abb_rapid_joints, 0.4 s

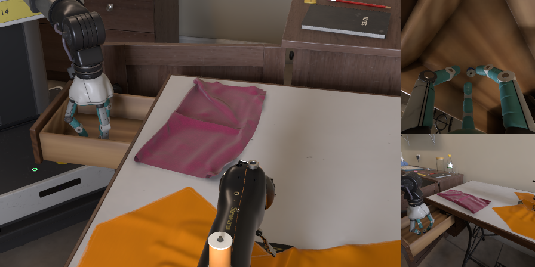R joints 3 121 121 0 -90 -65, 733 -41 676, 1 0 -100, 47 88 0, 35, tips 0 -26 147, 22 13 147, -22 13 147. Torso joints 442. Camera 1883 -502 1458, -71 46 -54, 54 84 0
MoveAbsJ [3.5,121.3,121.4,0.1,-89.5,-65.4], vmax, fine, tool0;
g_MoveTo 35.1;
Set_thumb [0.0,-25.7,146.7];
Set_index [22.0,12.7,146.6];
Set_middle [-22.2,12.6,146.6];
Set_torso [441.7];

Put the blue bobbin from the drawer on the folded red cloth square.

g_MoveTo 35.4;
Set_thumb [0.0,-26.5,146.9];
Set_index [22.2,13.5,147.0];
Set_middle [-21.9,13.0,146.6];
Set_torso [437.7];
